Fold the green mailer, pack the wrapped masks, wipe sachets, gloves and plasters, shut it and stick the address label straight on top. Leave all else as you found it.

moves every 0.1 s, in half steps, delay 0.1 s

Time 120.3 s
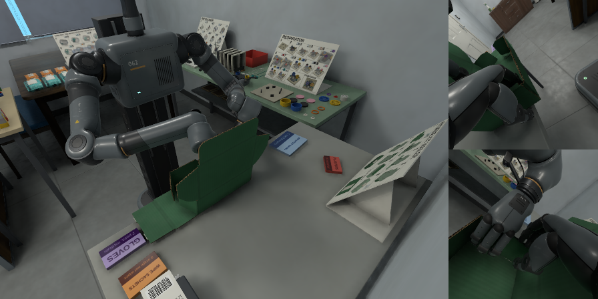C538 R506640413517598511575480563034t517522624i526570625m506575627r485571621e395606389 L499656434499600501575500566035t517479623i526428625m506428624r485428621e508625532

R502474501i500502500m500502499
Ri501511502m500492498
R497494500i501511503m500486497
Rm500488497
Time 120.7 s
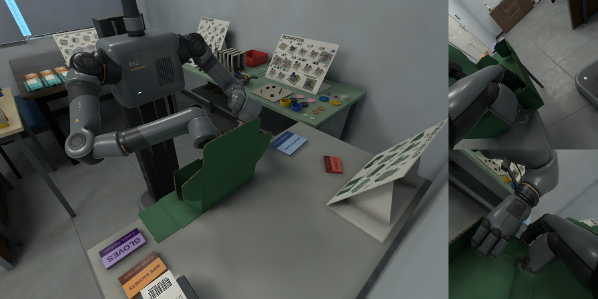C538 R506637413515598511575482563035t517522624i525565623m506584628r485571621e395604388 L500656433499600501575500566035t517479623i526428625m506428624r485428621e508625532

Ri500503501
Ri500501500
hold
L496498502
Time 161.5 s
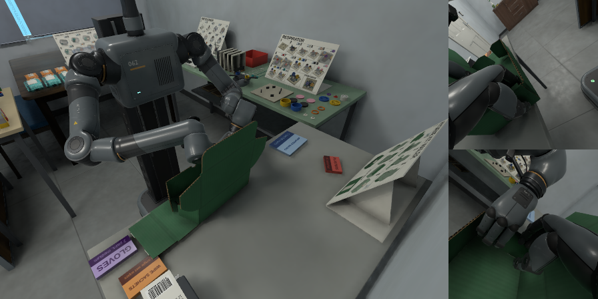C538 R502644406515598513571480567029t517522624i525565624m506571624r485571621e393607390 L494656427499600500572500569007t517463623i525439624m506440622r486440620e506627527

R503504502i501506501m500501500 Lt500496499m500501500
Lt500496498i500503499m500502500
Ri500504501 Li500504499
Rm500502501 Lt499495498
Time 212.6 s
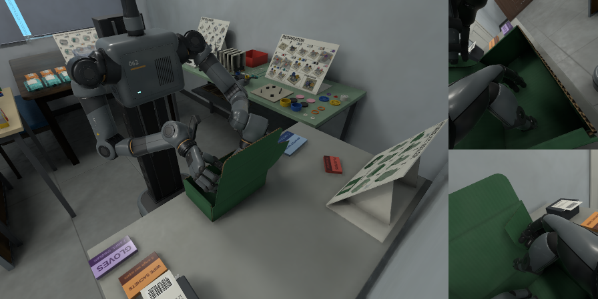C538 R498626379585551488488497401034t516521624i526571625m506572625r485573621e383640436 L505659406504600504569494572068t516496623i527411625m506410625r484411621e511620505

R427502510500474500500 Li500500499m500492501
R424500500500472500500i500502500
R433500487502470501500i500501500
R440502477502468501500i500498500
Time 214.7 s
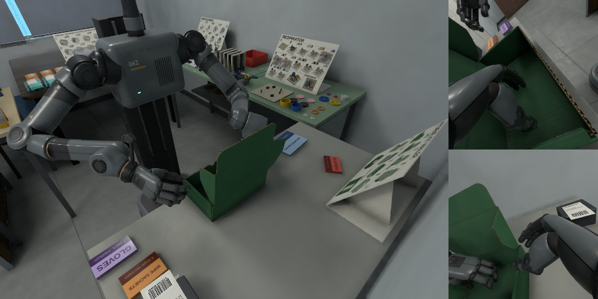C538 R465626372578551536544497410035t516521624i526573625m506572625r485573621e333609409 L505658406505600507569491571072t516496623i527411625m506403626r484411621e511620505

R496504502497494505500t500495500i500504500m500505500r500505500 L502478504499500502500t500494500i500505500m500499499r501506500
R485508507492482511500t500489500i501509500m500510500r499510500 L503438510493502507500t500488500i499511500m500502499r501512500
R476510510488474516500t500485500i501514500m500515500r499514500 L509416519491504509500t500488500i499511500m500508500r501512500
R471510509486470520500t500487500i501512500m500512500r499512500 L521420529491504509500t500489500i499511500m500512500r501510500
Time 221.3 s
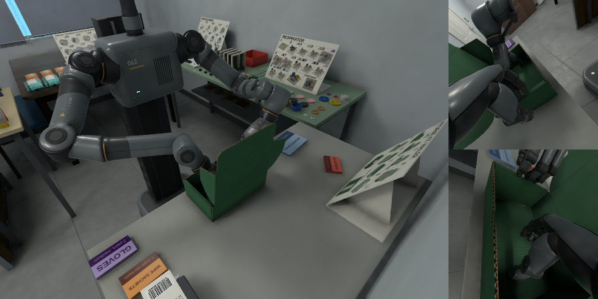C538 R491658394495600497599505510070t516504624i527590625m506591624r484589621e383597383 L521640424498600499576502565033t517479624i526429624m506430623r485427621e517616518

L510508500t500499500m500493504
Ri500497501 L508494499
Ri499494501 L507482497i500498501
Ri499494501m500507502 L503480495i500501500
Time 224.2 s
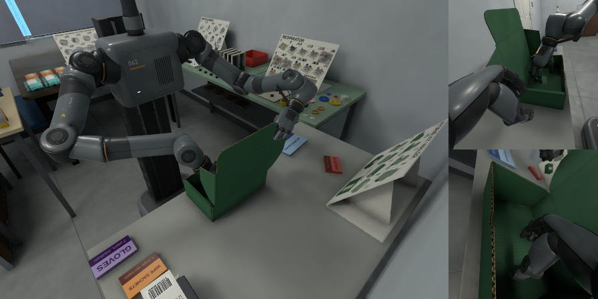C538 R492658394495600497599505510068t516504624i527586625m506592625r484589621e383597383 L538630429453588502525512596035t517479624i526428624m506427625r485427621e520613519

Ri500499500 L530494502508472523500
Rm500508501 L531498498504470522500
Ri500500501 L531502490499470522500
Ri500501501m500507502 L531504488498470523500
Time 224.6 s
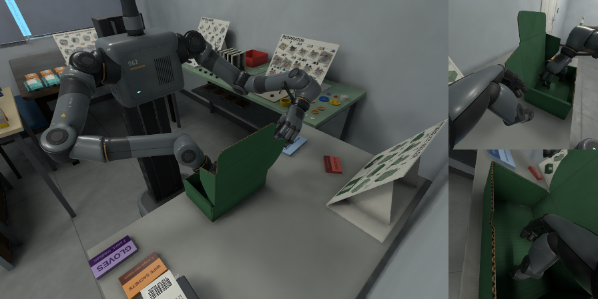C538 R492658394495600497599505510068t516504624i527586625m506592624r484589621e383597383 L544627429438578492499509600035t517479624i526428624m506427625r485427621e519614521

Ri500501500 L530504489498470523500
Ri500502500m500506502 L530504489498470520500
Rm500505501 L528504488498470520500
Ri500503500 L528502488499470522500
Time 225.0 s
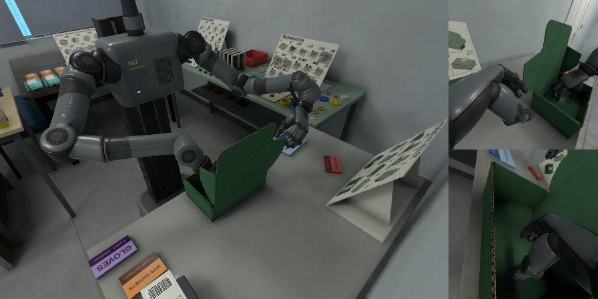C538 R492658394495600497599505510068t516504624i527586625m506592625r484589621e383597383 L550627426429566476475509596035t517479624i526428624m506427625r485427621e517616522

Ri500504499m500504501 L526504484499470522500
L520504472496468519500
Ri500505500 L510506458496466517500
Ri500505500m500503502 L499508450495468514500
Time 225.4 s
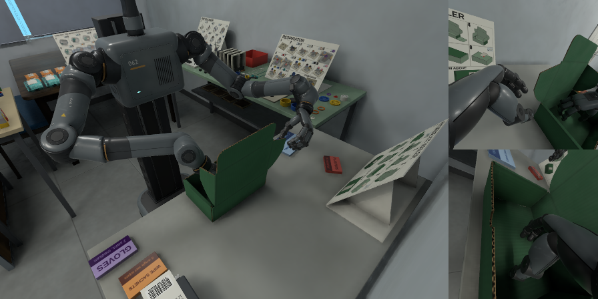C538 R492658394495600497599505510069t516504624i527586624m506592624r484589621e383597383 L554626422428555457452505588035t517479624i526428624m506427625r485427621e514619523

Rm500502502 L483510451496472509500
Ri501506500 L463512462498478506500
Rm500501502 L446510476499484502500
L441506507500488500500
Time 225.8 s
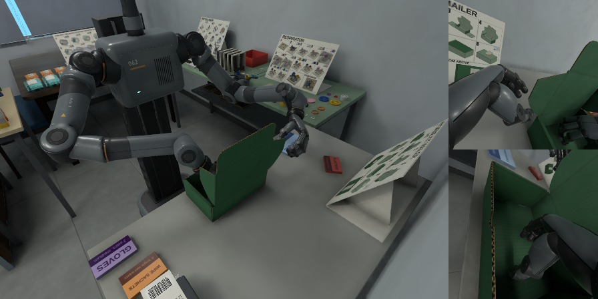C538 R492658394495600497599505511069t516504624i527587625m506592624r484589621e383597383 L548627412434549443436503577035t517479624i526428624m506427625r485427621e508625523

Ri501507499m500500502 L443504536500488500500
L441504542499482502500
Rm500500502 L439504530499478502500
Ri500499500m500501502 L458502514502484501500i500502500
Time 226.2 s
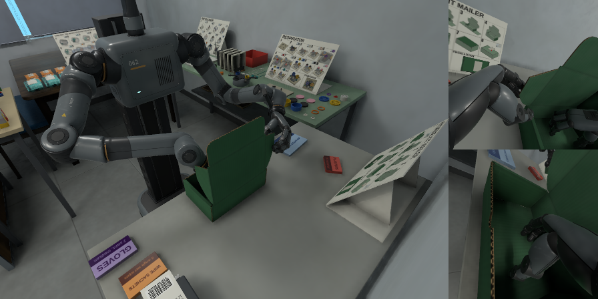C538 R493658394495600497599505511071t516504624i528593624m506590624r484589621e383597383 L536628420442549435427504568036t517479624i526426625m506427625r485427621e496632535

Ri500496501 Li500503500
Rm500501502
Ri500496501 L501504496499502502500i500504500
hold
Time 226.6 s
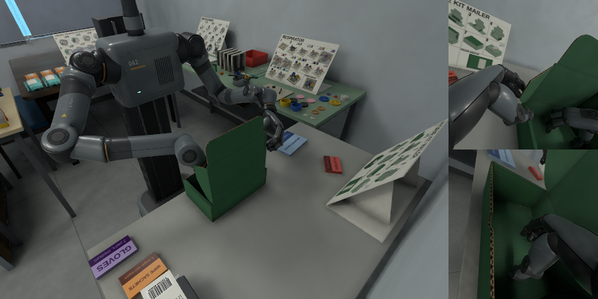C538 R493658394495600497599505511070t516504624i528592625m506589624r484589621e384597383 L532627421446549432423503564035t517479624i526426625m506427625r485427621e489635538

Ri500496500 L495504494500500500500i500504500
Ri500495500 L470504491501486498500e456518496
L443504487502472501500e412532489
Ri500495500 L433502480502466501500e392532475
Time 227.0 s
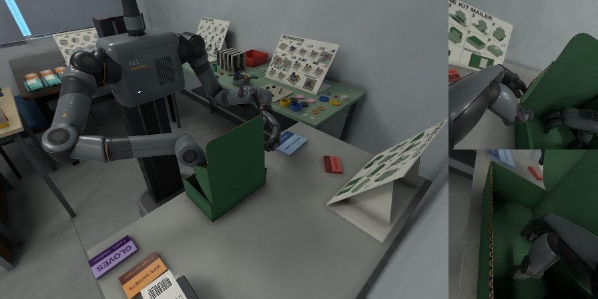C538 R493658394495600497599505510069t516504624i528590624m506588624r484589621e384597383 L529628420451549428419504558034t517479624i526429625m506427625r485427621e485636538

L440500470500464500500e400522468
Rm500502502 L456500459500464500500e416514460
Ri500496501 L467500450500464500500i500503499e431508449
L482502436500464500500e452504436
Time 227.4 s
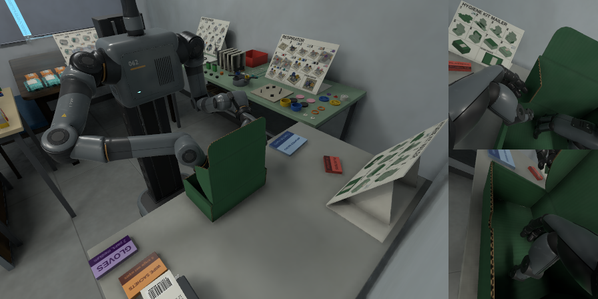C538 R492658394495600497599505510069t516504624i527588624m506590624r484589621e384598383 L519627415472549417406503534034t517479624i526428625m506427625r485427621e464641532

L492502425500466500500e472500429
L497504424503468500500i500500499e493496434
Ri500497500 L500508431503474500500i500499500e509496445
Rm500501502 L504508446500482500500i500498500e516496460
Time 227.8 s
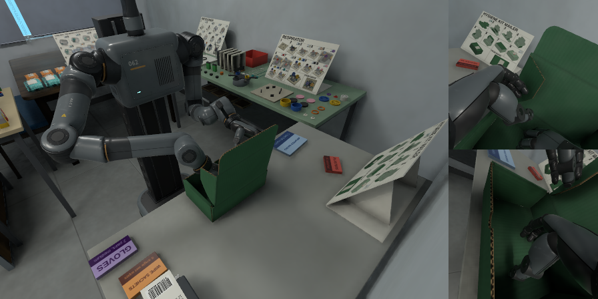C538 R492658394495600497599505510069t516504624i527588625m506590625r484589621e384598383 L517626401494549413400503509033t517479624i526431624m506427625r485427621e457641519

L508506464500490500500e518498474
L509504480i500497501e514498488
Ri500498500 Le505500496
Li500497501
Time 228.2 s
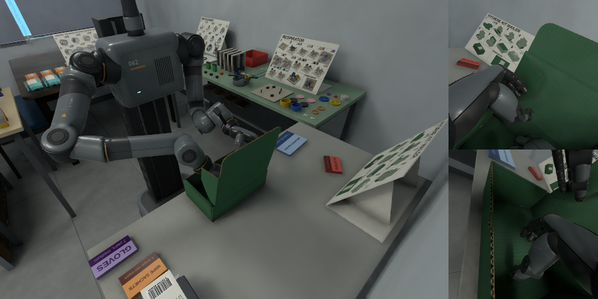C538 R492658394495600497599505510068t516504624i527588625m506590625r484589621e383598383 L518627395500549413400504502033t517479624i526430624m506427625r485427621e460641513

Rm500500502 Li500496501
hold
Ri500499500
Li500496501
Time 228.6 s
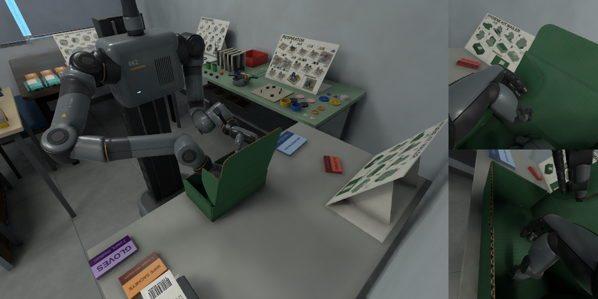C538 R492658394495600497599505510068t516504624i527588625m506590625r484589621e383598383 L518627395500549413400504503034t517479624i526429625m506427625r485427621e460641513

L503504502e507502510
L500504534500510500500i500495501e540506558
L496504568500522500500e575502609
Ri500500501 L501502579502528501500
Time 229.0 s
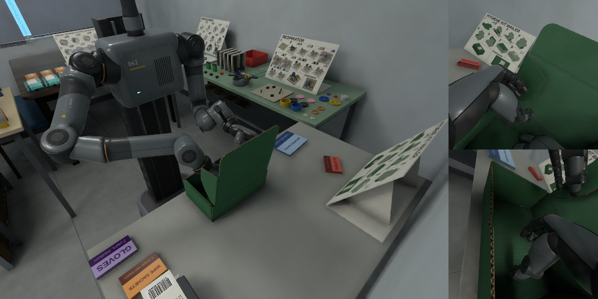C538 R492658394495600497599505511068t516504624i527588625m506590625r484589621e384598383 L518627400496549413400504507035t517479624i526426625m506427625r485427621e464641518

Ri500500501m500499501 L514500571502530501500i500499500
Ri500501500 L526498557500532500500i500502499
L533500548500534500500i500503499
L539500542502534501500
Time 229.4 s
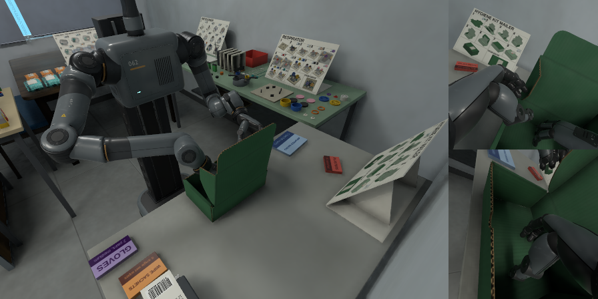C538 R492658394495600497599505511069t516504624i527588625m506590625r484589621e383598383 L520626415476549416405504529035t517479624i526426625m506427625r485427621e478638540

Ri500501500 L542500542502532501500
L539500538500532500500
L538500532500530500500
L529498518502518501500
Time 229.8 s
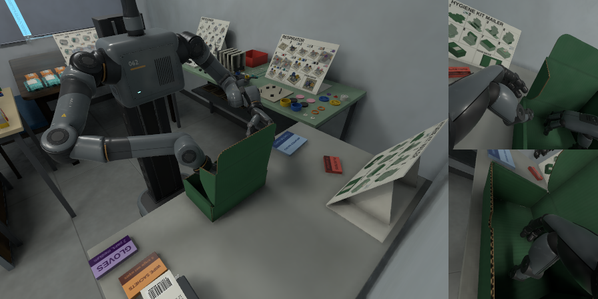C538 R492658394495600497599505510069t516504624i527588625m506590624r484589621e383598383 L527626425457549424415504552035t517479624i526427625m506427625r485427621e498623557

hold
Ri500502500m500498502
hold
Ri500502500 L507500497501502498500t500503500i500498500m500497500r500497500
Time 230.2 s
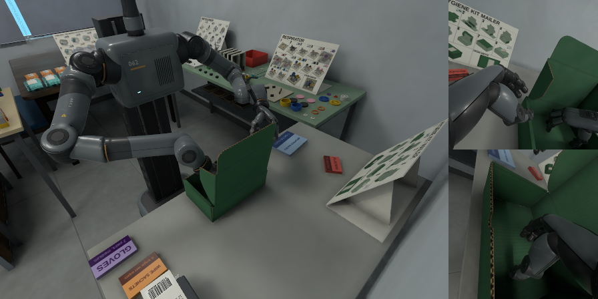C538 R492658394495600497599505511069t516504624i527588625m506590624r484589621e383598383 L529626426453549427417504556035t517479624i526427625m506427625r485427621e505614561

L533482506508508489500t500504500i500496500m500496500r500496500
L560464513515512476500t500504500
Ri500503500 L573454515518516471500
Rm500497501 L570452513519516469500
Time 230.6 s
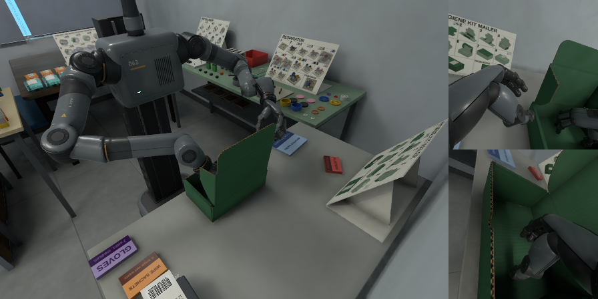C538 R492658394495600497599505511068t516504624i527588625m506590625r484589621e383598383 L537621429455559434422509562042t517482624i526424625m506424625r485424621e513603562

L545442492519510467500
L513434468515504464500
L493428451514502463500
L483424444512500462500
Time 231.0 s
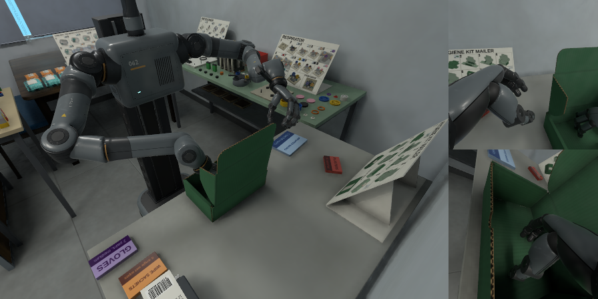C538 R492658394495600497599505511068t516504624i527588625m506590625r484589621e383598383 L545608426468577445430520569043t517483624i526423625m506423625r485423621e523587559

Ri500504499 L482424443512500462500
L477428442511500464500
L469438434511496464500
Ri500503500 L458448424508490464500
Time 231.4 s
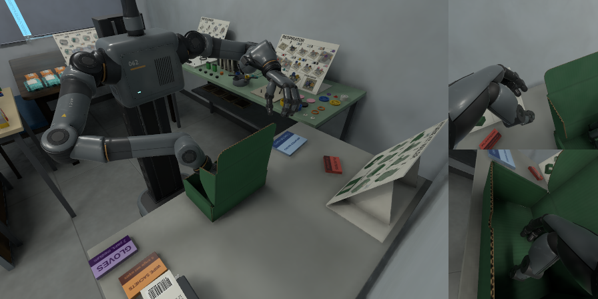C538 R492659394495600497599505511069t516504624i527589624m506590624r484589621e384598383 L540592415492587452437533571043t517483624i526423625m506423625r485423621e530585545

Rm500497502 L450452415508488464500
L444458414508486464500
L445468415507486466500
Ri500502501m500496502 L453482418506488470500e490480383
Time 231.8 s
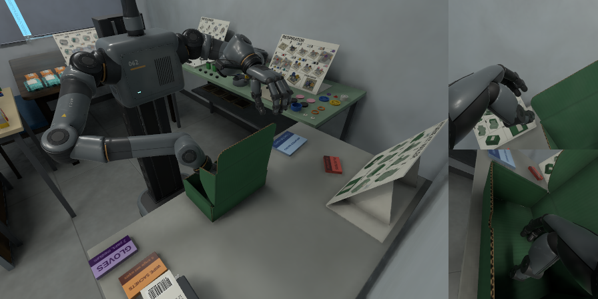C538 R492659394495600497599505511069t516504624i528590624m506590624r484589621e384598383 L531583400516589457441544568043t517483624i526423625m506423625r485423621e534585519

L475520435507494483500
L496560458505498496500
Ri500501500 L508574479503500502500
L507564493502500504500
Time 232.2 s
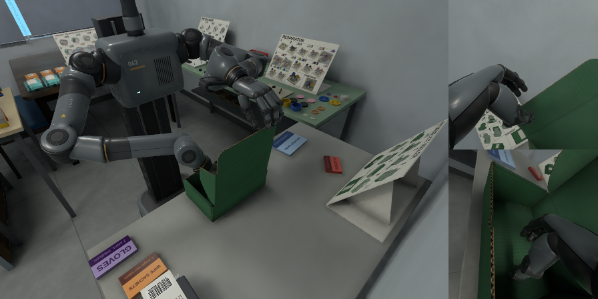C538 R492658394495600497599505511069t516504624i527590625m506590625r484589621e384598383 L525588386531588463443548567043t517483624i526423625m506423625r485423621e531585501

L502538497
L502514497
hold
Rm500496501
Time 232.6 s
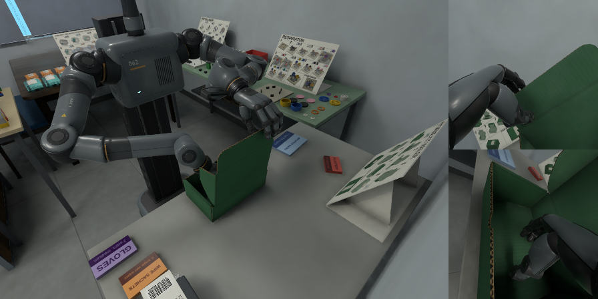C538 R492658394495600497599505511069t516504624i527589625m506589625r484589621e383598383 L525594386530588464443547567043t517483624i526423625m506423625r485423621e530589502

Ri500501499 Lt500496500i500503500m500504500r500502500
Lt500494500i500505500m500506500r500505500
Lm500506500
Lt500496500i500505500m500506500r500505500
Lt500496500i500505500m500506500r500505500
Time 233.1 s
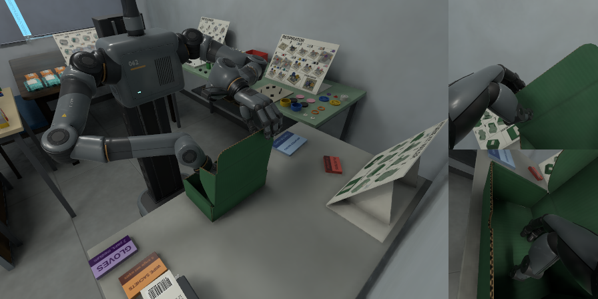C538 R493659394495600497599505511069t516504624i527589624m506589624r484589621e384598383 L525594386530588464442547567033t517478624i526427625m506429625r485427621e530589502

Lt500496500i500505500m500506500r500505500
Lt500496500i500505500m500506500r500505500
Ri500501501 Lt500496500i500505500m500506500r500505500
Lt500496500i500505500m500506500r500505500
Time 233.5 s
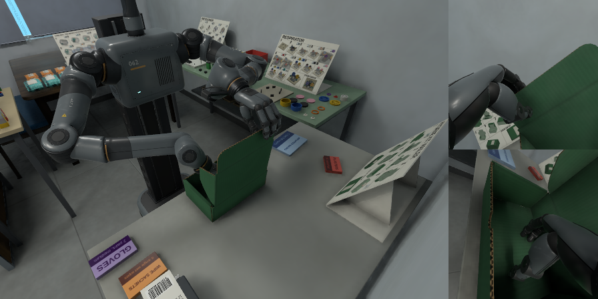C538 R493659394495600497599505511069t516504624i527589624m506589624r484589621e384598383 L525594386530588464442547567021t517473624i525434625m506437625r486434621e530589502

Rm500497502 Lt500496500i500505500m500506499r500505500
Lt500495500i500505500m500506499r500505500
Lt500495500i499505500m500506500r500505500
Lt500495500i499506500m500505500r500505500
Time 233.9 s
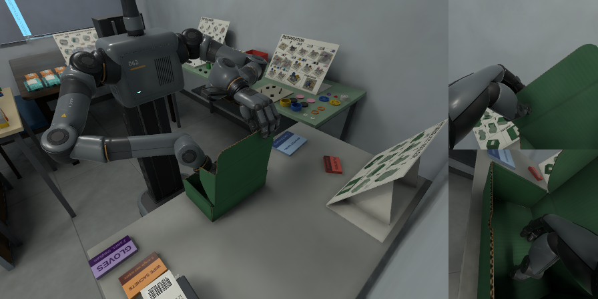C538 R492658394495600497599505511069t516504624i527589625m506589625r484589621e384598383 L525594386530588464443547567010t517469624i525440625m506444624r486440621e530589502

Lt500497500i499506500r500505500
Ri500500499m500497501 Lt501493498i500504499m500502499r501507500
Lt502479492i499510495m500505497r501506500
Lt504467485i499516492m500508495r500505498
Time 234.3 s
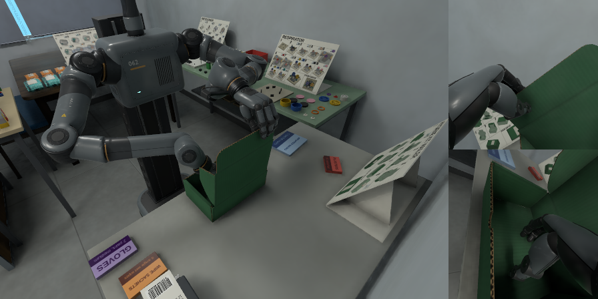C538 R492658394495600497599505511069t516504624i527589625m506589625r484589621e384598383 L525594386530588464443547567005t517467624i524444625m506448625r487446621e530589502

Lt505465482i499516492m500509494r501507497
Ri500500501 Lt505466483m500510495
hold
L501502498497500498500r501507497
L492504511488500489500
